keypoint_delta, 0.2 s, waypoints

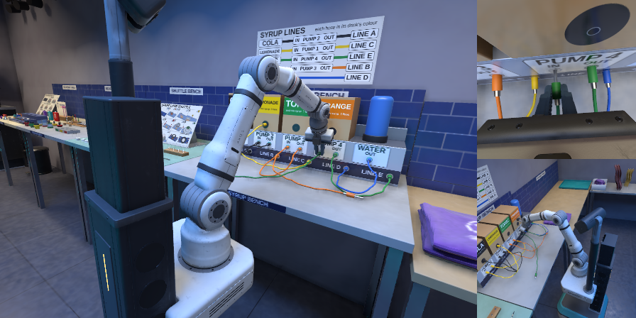R 384 242 1047, 27 87 41, 83 0 -55, 14. Base. Camera 348, 1 27 96, 100 -4 0

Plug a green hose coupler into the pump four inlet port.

R510500513510500494487500509 B500500500
